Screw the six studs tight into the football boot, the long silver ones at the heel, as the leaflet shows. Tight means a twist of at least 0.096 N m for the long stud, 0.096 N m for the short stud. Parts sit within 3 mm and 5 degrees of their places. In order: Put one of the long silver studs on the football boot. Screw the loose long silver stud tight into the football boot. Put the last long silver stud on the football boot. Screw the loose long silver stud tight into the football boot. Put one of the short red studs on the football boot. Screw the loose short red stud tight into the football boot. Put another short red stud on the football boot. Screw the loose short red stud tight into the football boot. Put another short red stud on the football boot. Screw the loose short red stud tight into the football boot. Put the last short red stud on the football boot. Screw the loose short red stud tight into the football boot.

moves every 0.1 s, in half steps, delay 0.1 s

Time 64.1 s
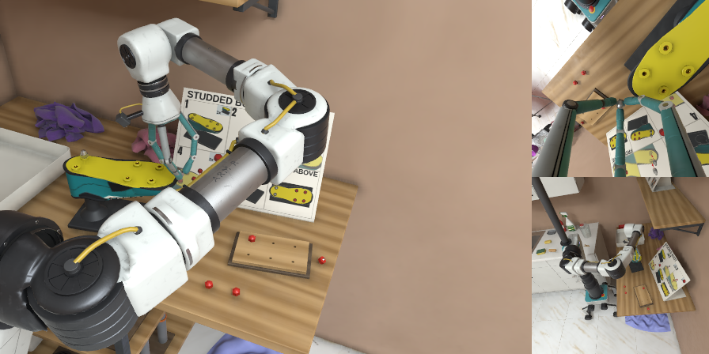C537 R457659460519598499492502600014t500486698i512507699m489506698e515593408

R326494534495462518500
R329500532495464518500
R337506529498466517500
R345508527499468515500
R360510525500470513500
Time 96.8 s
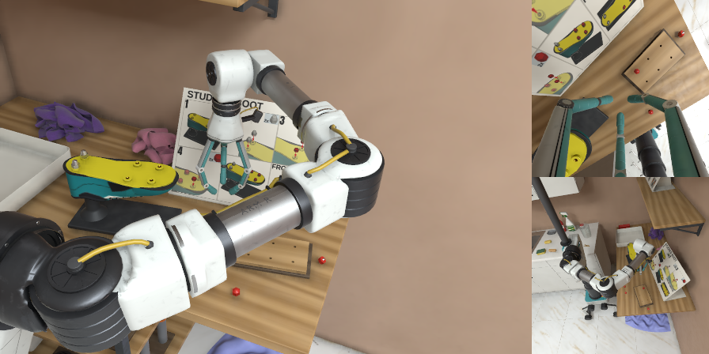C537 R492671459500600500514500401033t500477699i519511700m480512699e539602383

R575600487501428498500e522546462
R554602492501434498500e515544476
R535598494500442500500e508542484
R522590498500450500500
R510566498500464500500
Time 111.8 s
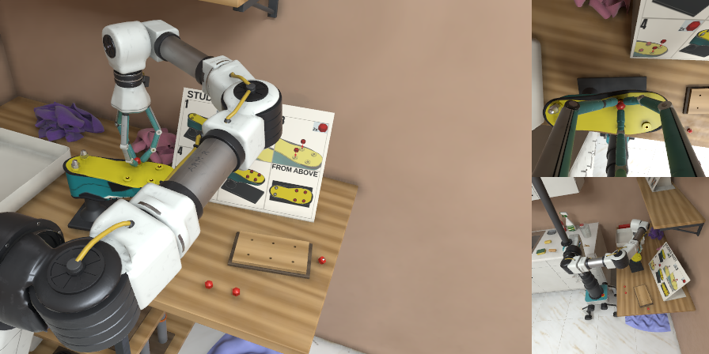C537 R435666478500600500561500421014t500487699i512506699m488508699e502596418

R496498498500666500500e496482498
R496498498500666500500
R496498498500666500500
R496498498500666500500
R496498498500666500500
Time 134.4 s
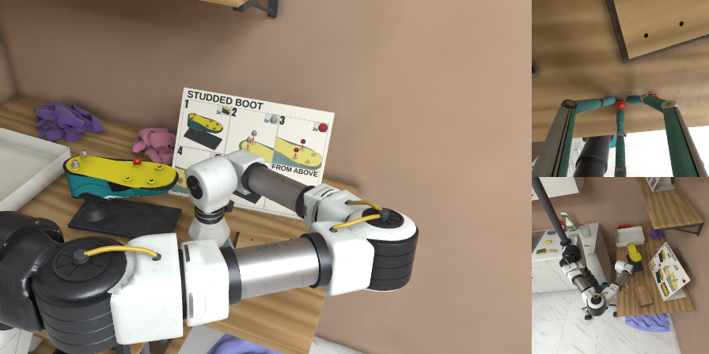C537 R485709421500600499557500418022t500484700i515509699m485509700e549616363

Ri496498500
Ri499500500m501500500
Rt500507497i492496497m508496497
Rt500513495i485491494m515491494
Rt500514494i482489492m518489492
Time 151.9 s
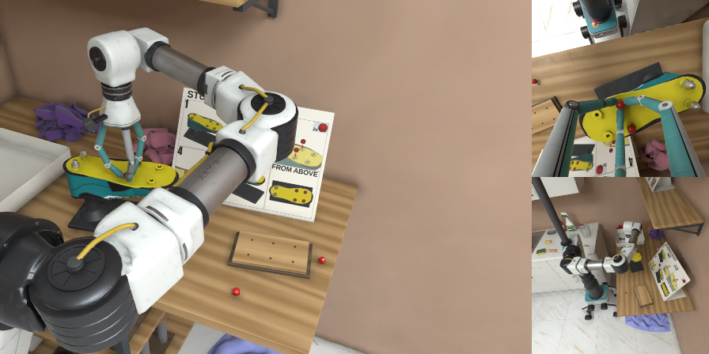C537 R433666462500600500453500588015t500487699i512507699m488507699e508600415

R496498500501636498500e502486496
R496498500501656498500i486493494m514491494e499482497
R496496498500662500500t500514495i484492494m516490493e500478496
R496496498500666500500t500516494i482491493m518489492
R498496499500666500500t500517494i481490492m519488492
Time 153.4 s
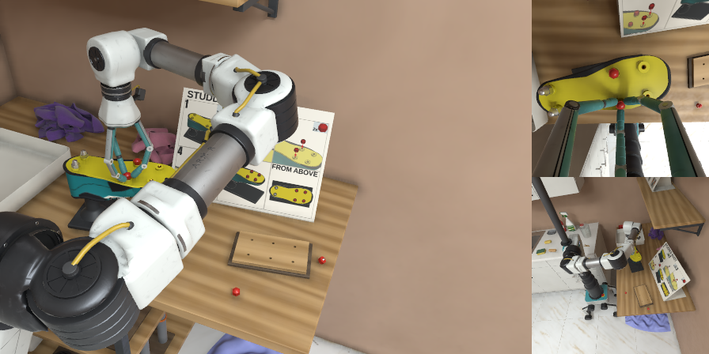C537 R433666462500600500555500417014t500487699i512507699m489507699e507590413

R497496496500666500500m519487491
R497498496500666500500e495472493
R497496496500666500500
R497496496500666500500
R497496496500666500500
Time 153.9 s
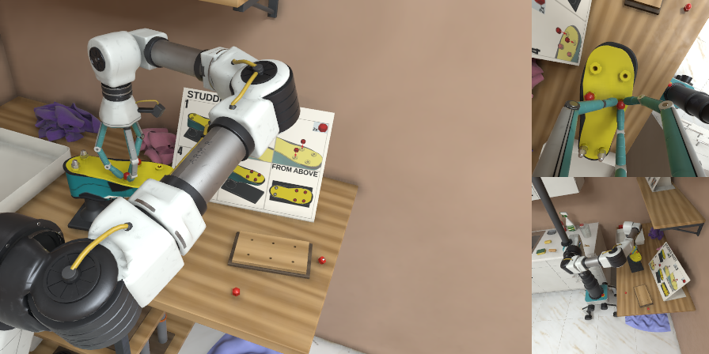C537 R433666462500600500449500414014t500487699i512506699m489507699e506585411

R496498498500666500500
R496498498498650499500t500512496i485493494m514490494
R495498497498568499500t500504499i495497498m505497498
R496496498500472500500t500499500i501500500m500501500e501506503
R496498498500392500500t500499500i501501500m499501500e509522505
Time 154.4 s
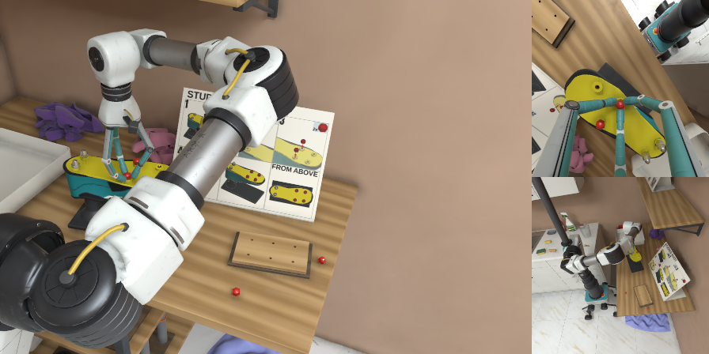C537 R433666462500600500400500497015t500486699i512506699m488507699e504579410

R496498498500354500500t500499500i502501500m499501500e511528506
R496498498500340500500t500499500i502501500m499501500e511536508
R498498499500336500500t500496499i504502500m497502500e512534507
R498498499500334500500t500495499m496502500e511532506
R496498498500334500500t500497500
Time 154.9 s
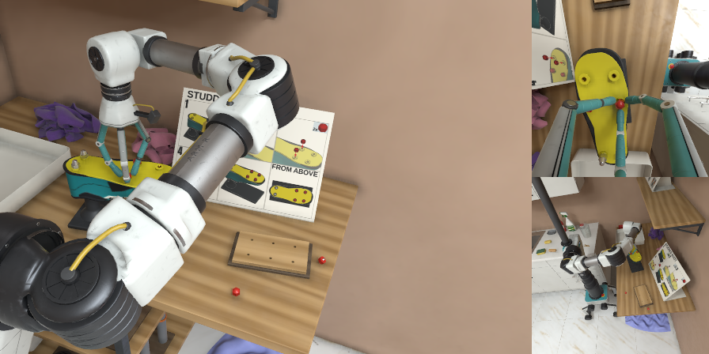C537 R433666462500600500447500415024t500481699i516509699m484509699e506585412

R498500499500334500500i501501501
R497498501500334500500
R498496499502334501500
R496498498502334501500e507524504
R498498499500334500500
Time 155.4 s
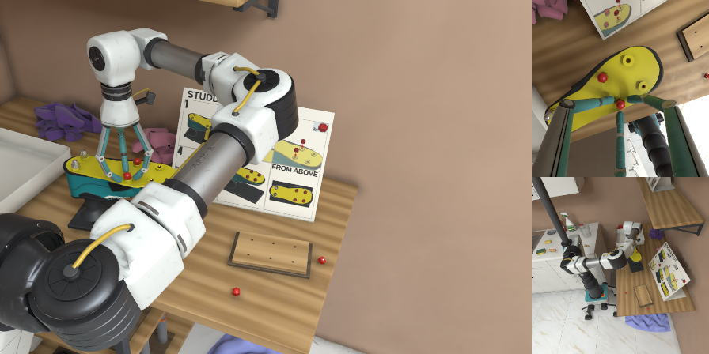C537 R433666462500600500553500415029t500479699i518510700m482510699e507591413

R496498498501334498500
R496500498501334498500
R498500499500334500500
R498500499500334500500e505524503
R498498499500334500500e507518499
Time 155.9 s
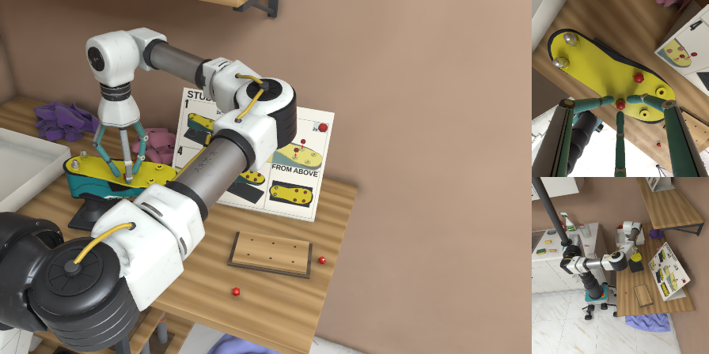C537 R433666462500600500599500511029t500479699i518510700m482510699e507595414

R498498499500334500500e504514500
R497496496500334500500
R497498496500334500500
R498498499500332500500t500502500i497499500m502499500
R498500499500332500500t500504500i495498500m504498500
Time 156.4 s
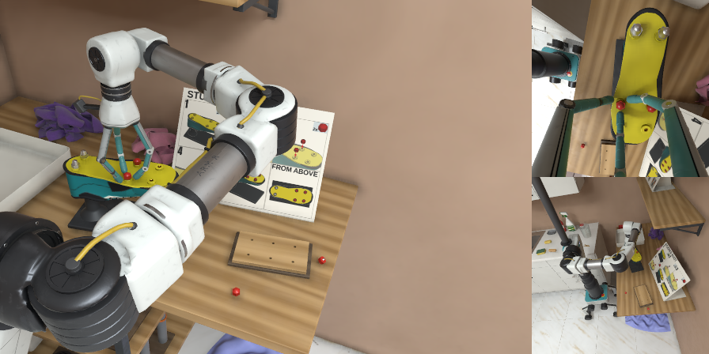C537 R433666462500600500533500594028t500480699i518510700m482510699e508598414

R496498498500342500500t500504500i495497500
R496498498500384500500t500504500i495497500m504498500
R496498498500432500500t500504500m504498500
Rt500501500i498499499m501499500
Rt500506498i491494496m509495497
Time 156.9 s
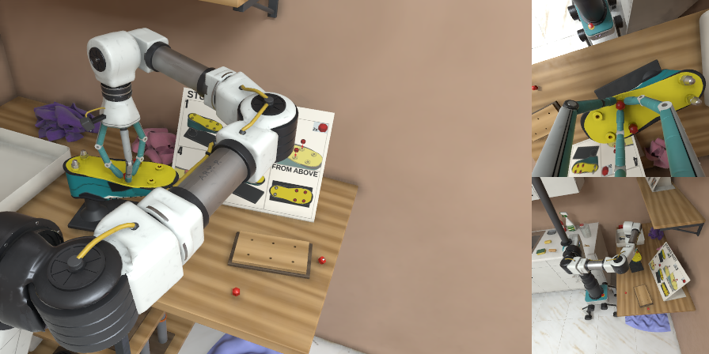C537 R433666462500600500453500588017t500485699i512508700m486507700e508601415

Rt500512496i484489493m517492493
Rt500515494i480487491m522490491
R498498499501508498500m521490491
R498496499501550498500e501490498
R498496499501598498500e502486496
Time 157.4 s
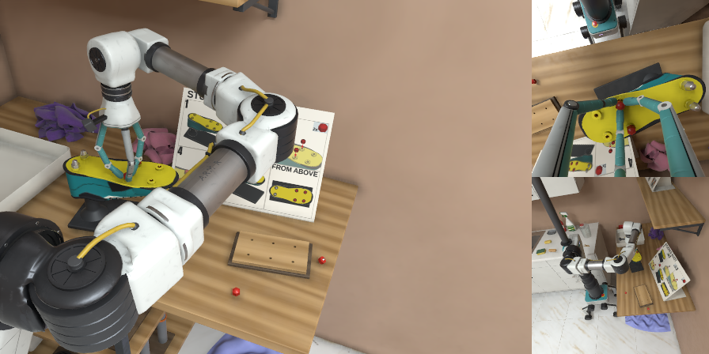C537 R433667462500600500453500588014t500487698i511506699m488507699e508601415

R496496498500638500500i480489491e502484496
R496496498500656500500e502486496
R496496498500662500500i479491491m518488492e502488496
R496496498500666500500e503486495
R496496498500666500500e503486495
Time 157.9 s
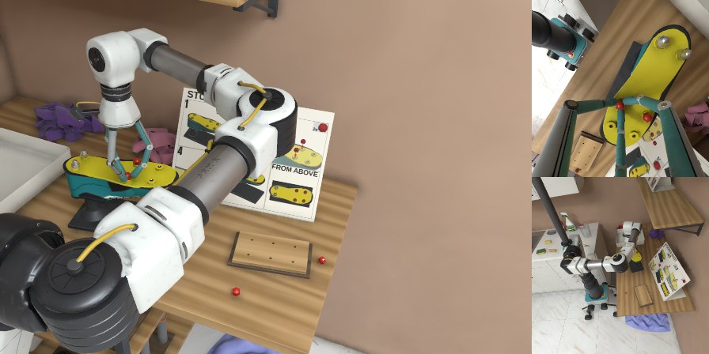C537 R433667462500600500541500591014t500487698i512506699m488508699e508597414

R496496498500666500500e500482496
R496496498500666500500
R496496498500666500500
R497498496500666500500i478491491m518487491
R497498496500666500500
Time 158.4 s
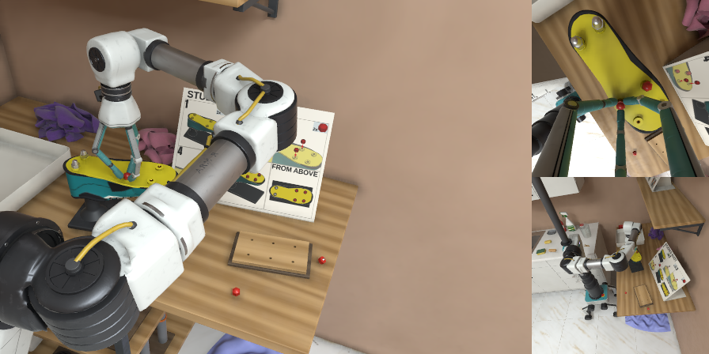C537 R433667462500600500600500502014t500487698i512506699m488508699e507594414

R497496496500666500500
R497496496500666500500
R497496496500666500500e498470492
R497496496500668500500
R497496496500668500500
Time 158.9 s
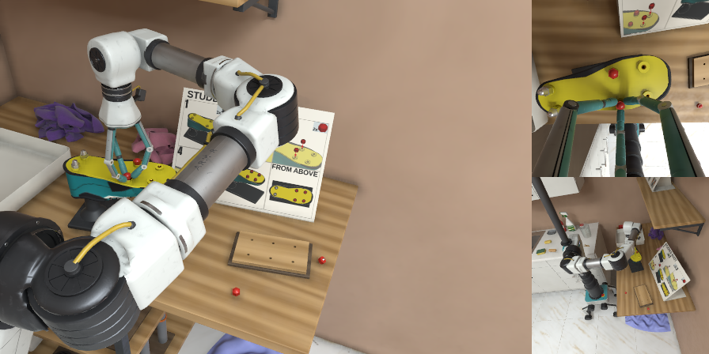C537 R433667462500600500546500411014t500487698i511506699m488507699e507590413

R497496496500666500500
R495496497500666500500
R495496497500666500500
R496496498500666500500e492468494
R496494498500666500500e490466493
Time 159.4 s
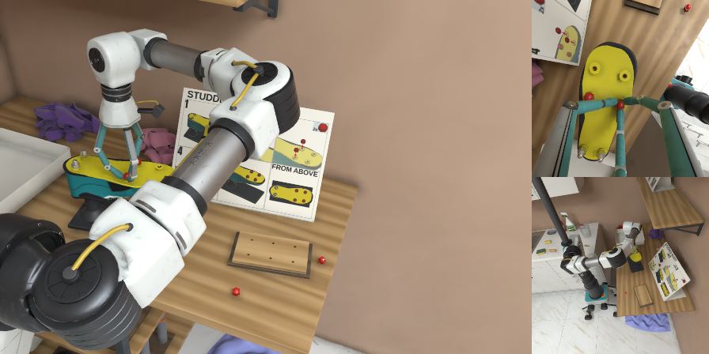C537 R433667462500600500449500414014t500486698i511506699m488507699e506585412

R496496498500666500500i478493491m518488492e491464491
R496496498500652500500t500510497i483494494m514491494
R496496498500570500500t500504499i495498498m505497498
R496496498500476500500t500499500i501500500m500501500
R498496499500400500500t500499500i502500500m500501500
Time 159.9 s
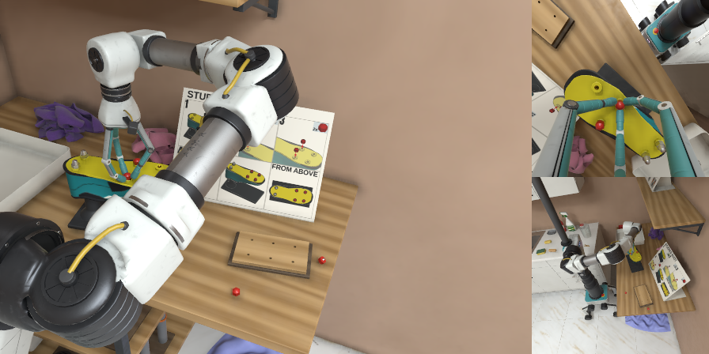C537 R433667462500600500400500496016t500485699i511506699m487507699e504579411

R498498499500364500500t500499500i502501500m499501500
R498498499500350500500t500499500i502501500m498501500
R497498501500346500500t500498500i502502500m498502500
R496498500500344500500i502501500e508530506
R498498499500344500500i503501500m499501500e506526506
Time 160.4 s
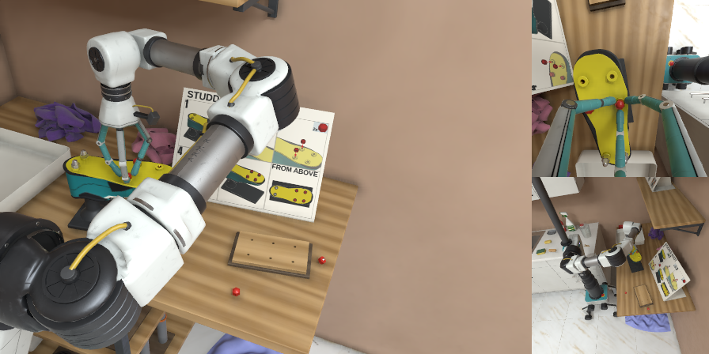C537 R433666462500600500441500419023t500482699i515508699m484509699e506586412

R496498498500344500500t500499500i503502500m498501500e507524504
R496500498501344498500t500498500e506526506
R496500498501344498500e509526505
R498498499500344500500e506524506
R499498497500344500500e508526502
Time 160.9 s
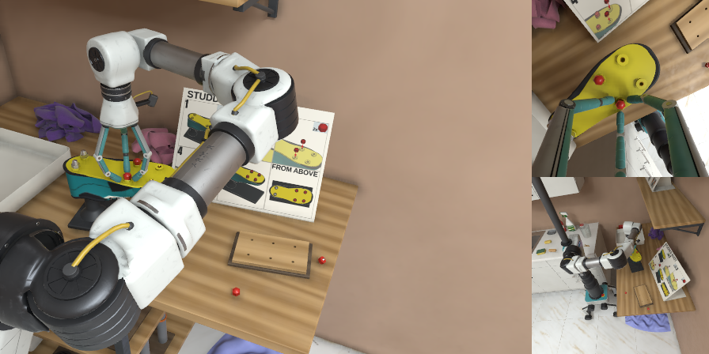C537 R433666462500600500541500409028t500480699i518510699m482510699e507590413

R499498497500344500500e508526502
R496498498500344500500e505524503
R496498498500342500500e505524503
R496500498500342500500e505524503
R498500499500344500500e506520501
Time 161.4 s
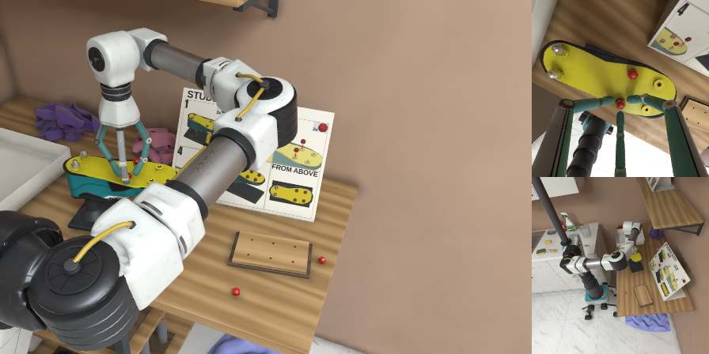C537 R433666462500600500600500491028t500480699i518510699m482510699e507595414

R498498499500344500500
R498496499500344500500
R496498498500344500500
R498498499500344500500t500501500i498499500m502499500
R496498498500344500500t500503500i496498500m503498500
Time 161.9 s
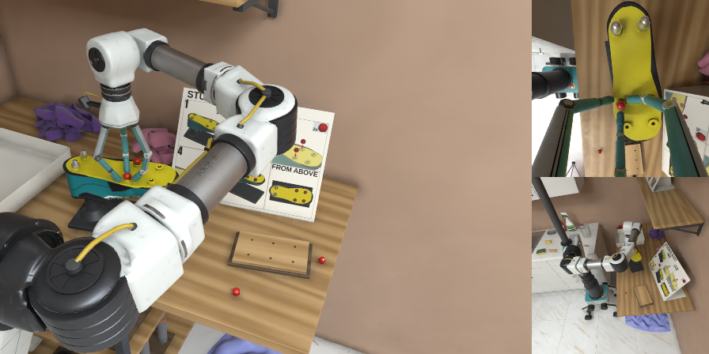C537 R433666462500600500557500582028t500480699i518510699m482510699e508598414

R496498498500352500500i496498500m503498500e502512501
R496498498500390500500t500503500i496498500m503498500
Rt500503500i496498500m503498500
R496498498500472500500t500503500i497498500m504498500
Rt500503501i500499500m500501500
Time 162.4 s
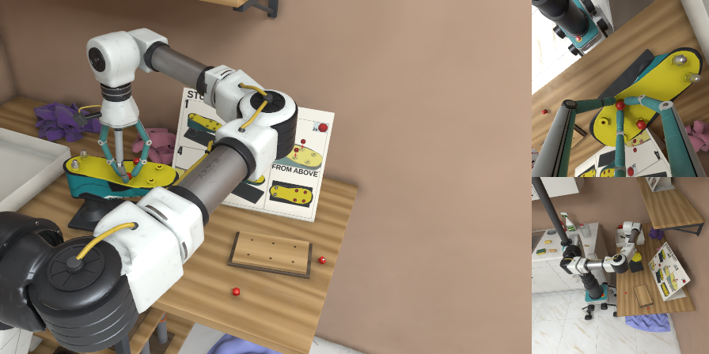C537 R433666462500600500483500599018t500485699i512508700m486508699e508599415

Rt500501500i496497499m504498499
Rt500507497i488493495m512494495
R498498499500508500500t500513494i481488491m521489491
R498498499500546500500t500520491i473484486m529484486
R498498499500590500500t500516494i478487490m523487490
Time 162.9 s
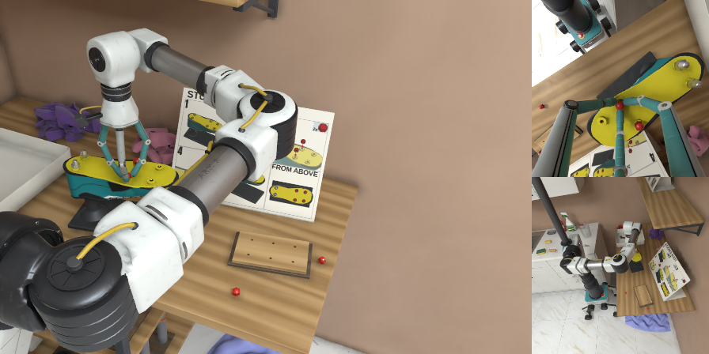C537 R433667462500600500482500598014t500487698i511507699m487507699e508600415

R496496498501626498500i477488490m523487490
R496496498501644498500i476489490m522485490
R496496498500650500500e499484497
R498496499500652500500t500518493i472488487m525483488e503482495
R499496497500652500500t500521492i469486485m528481486e503484495
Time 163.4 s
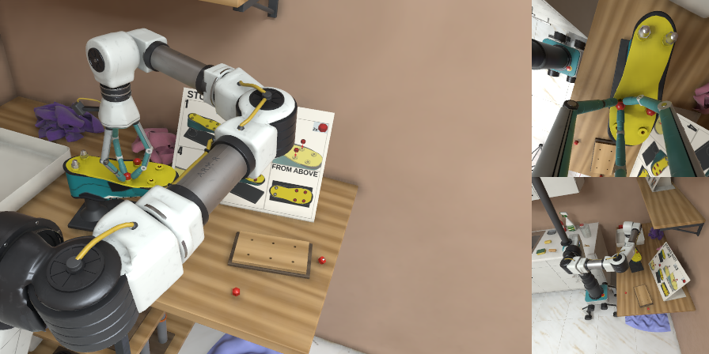C537 R433667462500600500562500578014t500487698i511506699m488508699e508597414

R497496496500654500500t500523491i466484483m532479484e499484497
R497496496500654500500m531479484e500482496
R497496496500654500500
R497496496500652500500i465485483
R497496496500652500500
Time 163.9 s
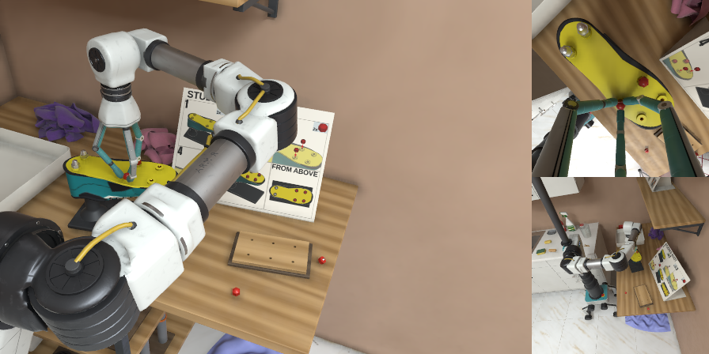C537 R433667462500600500599500487013t500487698i511505699m488507699e507593414

R497496496500652500500
R497496496500654500500
R496496495500654500500e496478495
R496496495500654500500i465486483m530478484e497474494
R495496497500652500500e494472494
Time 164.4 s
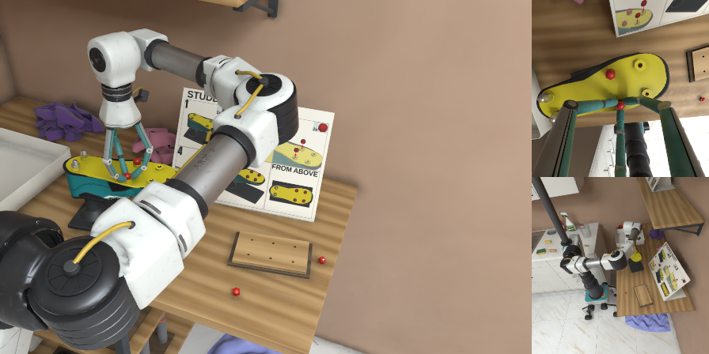C537 R433667462500600500539500408013t500487698i511506699m488507699e507590413

R495496497500652500500
R495496497500652500500
R495496497500654500500
R495496497500654500500
R494496499500650500500
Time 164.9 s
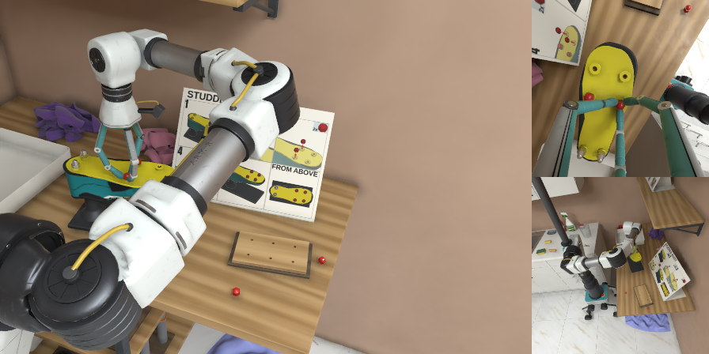C537 R433667462500600500441500419013t500487698i510506699m488506699e506585412

R496496500500634500500
R496496500500614500500e494476494
R496496500500590500500
R496496498500568500500i464489483
R496496498500544500500i462490483m528475484
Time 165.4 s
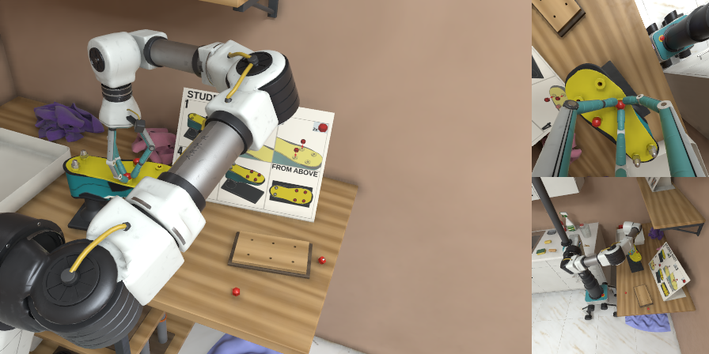C537 R433667462500600500401500487013t500487698i512503699m490508699e504580411

R496496498500524500500i461492483m526474484
hold
hold
Ri461494483m526472483
hold
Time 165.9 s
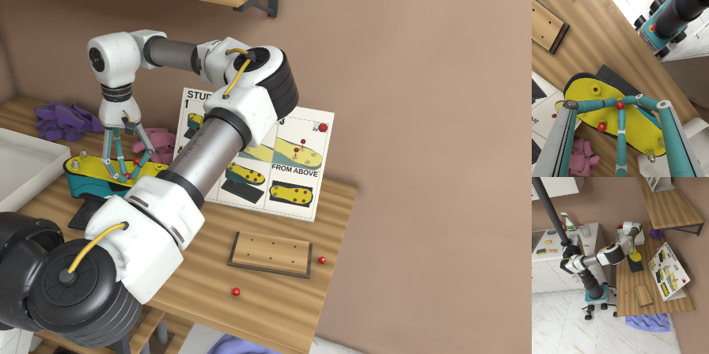C537 R433667462500600500400500501013t500487698i512503699m490509699e504580411

Rt500518493i473490488m520478488
Rt500506498i490499497m507492497
Rt500499500i500501500m500501500
Rt500499500i501501500m499501500
Rt500499500i501502500m498501500
Rt500499500m498500500
Rt500498500i501502500m497501500
Rt500498500
hold
Ri503503500m498500500
R499494497500498500500t500499501i502504500m497499500
